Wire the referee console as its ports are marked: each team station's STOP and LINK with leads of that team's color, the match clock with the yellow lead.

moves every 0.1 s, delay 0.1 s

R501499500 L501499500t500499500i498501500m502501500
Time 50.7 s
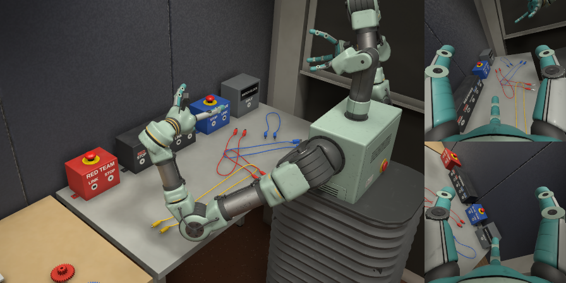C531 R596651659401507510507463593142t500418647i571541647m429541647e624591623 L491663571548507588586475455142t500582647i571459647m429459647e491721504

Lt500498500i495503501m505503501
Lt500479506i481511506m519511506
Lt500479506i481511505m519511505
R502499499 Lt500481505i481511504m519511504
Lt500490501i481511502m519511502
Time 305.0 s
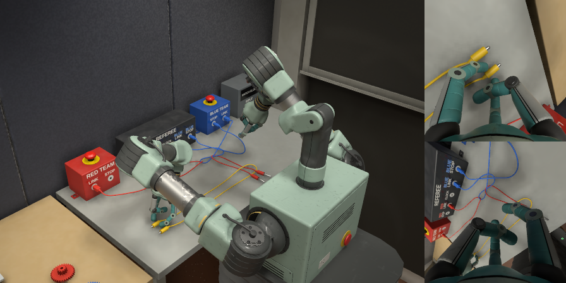C531 R531709618463587534563550441033t500528602i520511646m480511647e537616543 L456747534469589468437455437034t500471602i520489647m481489647e454659495

hold
Lm499500500
Lm499499500
Lm498499500
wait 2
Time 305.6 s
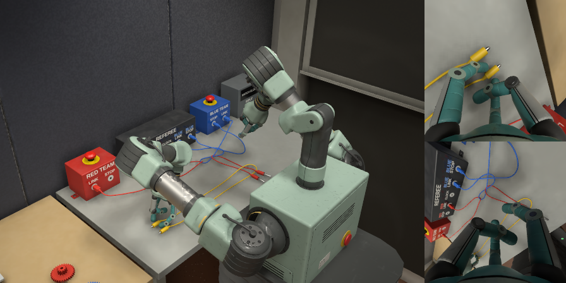C531 R531709618463587534563550441033t500528602i520511646m480511647e537616543 L456747534469589468437455436034t500471602i520489646m480489646e454659495

Lm498498501
Li501499501m499498501
hold
Li494503501m506503501
Li492504501m508504501
hold
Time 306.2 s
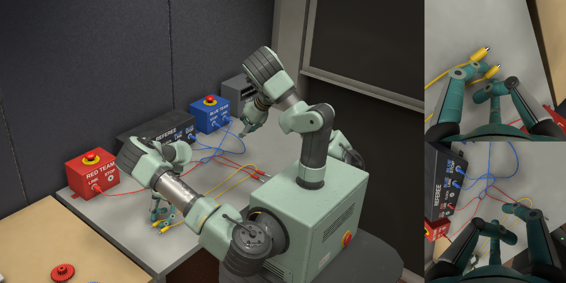C531 R531709618463587534563550441033t500528602i520511646m480511647e537616543 L456747534469589468437455436031t500471602i518490647m482489647e454659495

hold
Li496502500m504501500
Li497501500
hold
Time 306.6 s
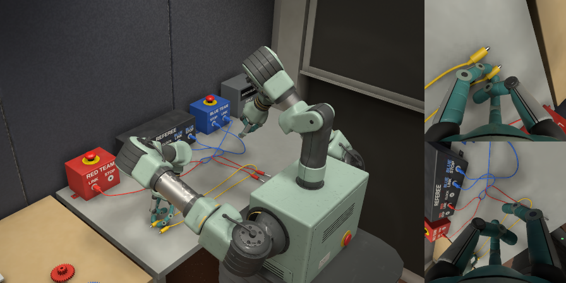C531 R531709618463587534563550441033t500528602i520511646m480511647e537616543 L456747534469589468437455436024t500471602i513493648m486492648e454659495

hold
L500500499
hold
Lm502500500
hold
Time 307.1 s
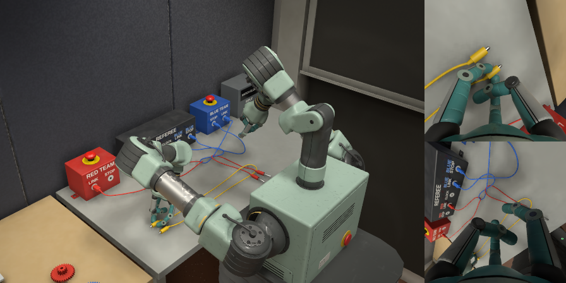C531 R531709618463587534563550441033t500528602i520511646m480511647e537616543 L456747534469589468437455436023t500471602i513493649m487493648e454659495

hold
hold
Li486507492m513507492
Li485507491m515508491
Li486506492
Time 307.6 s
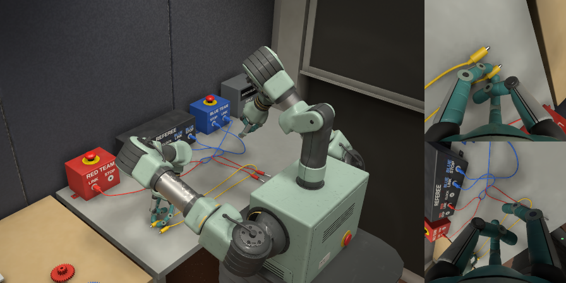C531 R531709618463587534563550441033t500528602i520511646m480511647e537616543 L456748534469589468437455437021t500471602i512496648m488495648e454659495

Li488501495m513503494
Lm513501495
hold
hold
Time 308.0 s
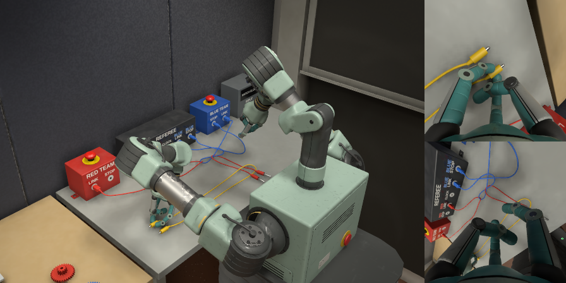C531 R531709618463587534563550441033t500528602i520511646m480511647e537616543 L456748534469589468437455436020t500471602i512498647m488497647e454659495

hold
hold
hold
Li490501496m510502496
Lt500501498i483504490m517505490
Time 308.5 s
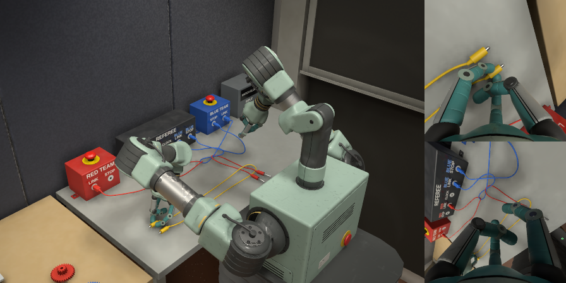C531 R531709618463587534563550441033t500528602i520511646m480511647e537616543 L456748534469589468437455436020t500471602i512497647m488497647e454659495

hold
Li483504491
Li484502493m517502492
Li484501493
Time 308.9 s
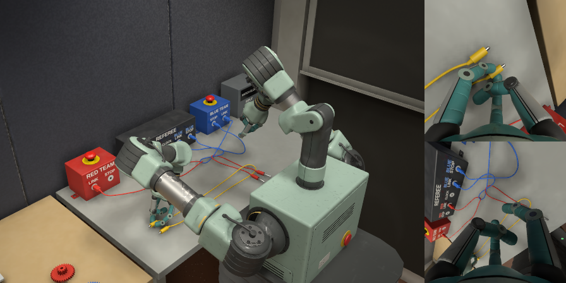C531 R531709618463587534563550441033t500528602i520511646m480511647e537616543 L456748534469589468437455436018t500472600i511499646m488499646e454659495

Lt500500501
hold
hold
L501493499
L501485500
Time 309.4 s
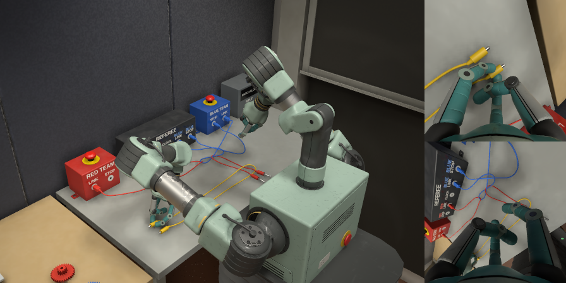C531 R531709618463587534563550441033t500528602i520511646m480511647e537616543 L456748534469589468437455436018t500472601i512499646m488498646e454659495

L504473502500501500500
L507462506500505500500
L514453512500514501500
L520447519500524501500
